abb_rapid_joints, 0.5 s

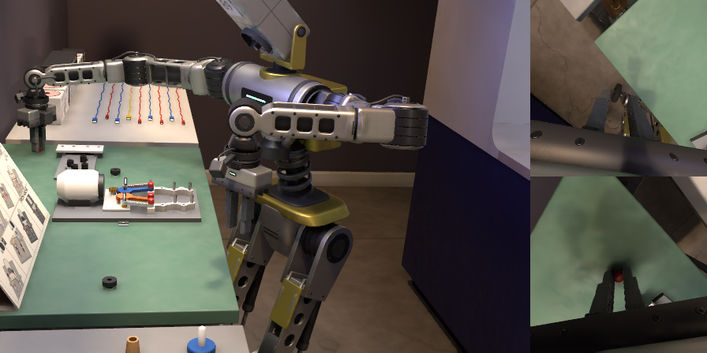R joints 75 74 -79 50 -90 84 -139, 400 -639 916, 0 0 -100, -91 -42 0, 14. L joints 122 67 -116 110 -78 89 48, 400 320 1032, 0 0 -100, 14 -99 0, 26. Torso joints 425. Base. Camera 1149 1247 1547, -62 -71 -33, -77 64 7
T_ROB_R: MoveAbsJ [74.5,74.0,-79.4,49.9,-90.4,84.2,-139.5], vmax, fine, tool0;
T_ROB_R: g_MoveTo 14.1;
T_ROB_L: MoveAbsJ [121.7,67.2,-116.3,109.9,-77.6,89.2,47.7], vmax, fine, tool0;
T_ROB_L: g_MoveTo 26.1;
Set_torso [425.0];
Set_base [0.0,0.0,0.0];

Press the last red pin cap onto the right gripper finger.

T_ROB_R: MoveAbsJ [80.1,79.4,-76.8,64.4,-93.1,92.3,-130.9], vmax, fine, tool0;
T_ROB_R: g_MoveTo 6.8;
